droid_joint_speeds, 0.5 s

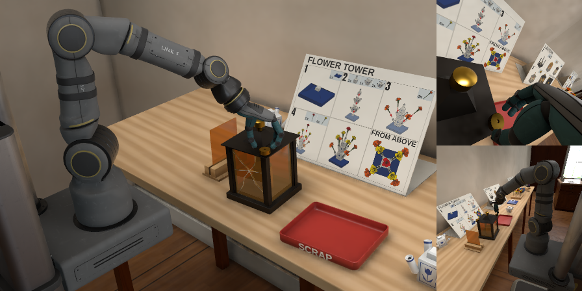R joints 43 -5 21 128 -31 27 49, 410 -179 193, 0 0 -100, 67 -74 0, 31, tips 13 17 105, 20 60 106, 5 61 105. Torso joints 595. Base. Camera -400 -1030 793, 55 70 -45, 75 -66 -10

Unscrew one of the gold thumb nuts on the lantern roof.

[0.01, 0.02, 0.01, 0.02, -0.07, -0.03, 0.07, 0.92, 0.000, 0.014, -0.002, 0.001, -0.015, -0.001, 0.000, -0.012, -0.001, 0.000, 0.000, 0.000, 0.000]
